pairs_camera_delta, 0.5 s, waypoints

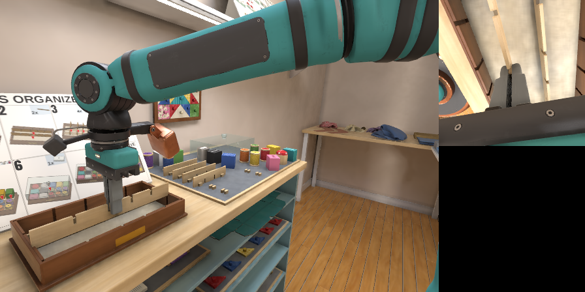R -206 118 455, -4 97 23, -79 -17 59, 3. Camera 1136, 4 -97 -22

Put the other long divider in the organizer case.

position x=+0 y=+6 z=+2 grip=-3
